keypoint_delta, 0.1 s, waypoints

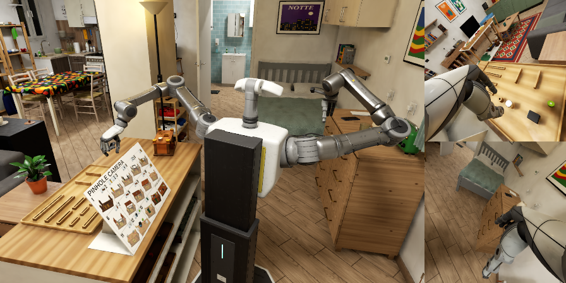R 609 481 1350, 0 100 0, 49 0 87, 104, tips 9 -10 133, 25 112 135, 7 113 135, -11 113 131. L -511 622 1197, 0 100 1, 74 -1 67, 21, tips 14 -25 134, 17 -77 135, 7 -47 80, -11 -44 71. Base. Camera 808, 0 42 91, 100 0 0

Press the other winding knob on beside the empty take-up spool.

R500501501501500500501500500 L492517480502501500493500497t499500500i500500500m500501500r500500500 B500500500
